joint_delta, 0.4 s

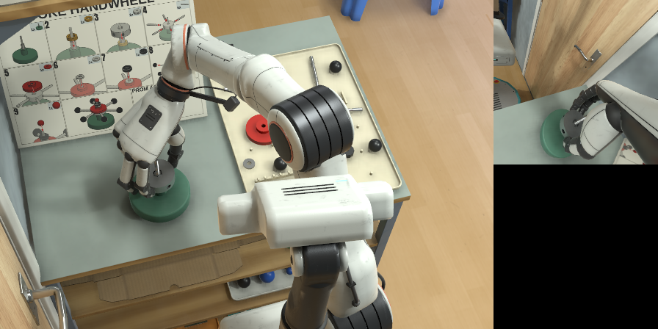R joints -13 22 101 11 88 -150, 494 224 988, 0 0 -100, -52 86 0, 58, tips 19 23 176, 35 102 178, 9 104 177, -14 61 79, -31 59 72. Torso joints 540. Base. Camera -352 344 2333, 51 -19 -84, -30 -95 3

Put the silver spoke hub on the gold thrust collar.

R500500501501498500487t500500500i500500501m500499500r500500500l501500500 B500500500
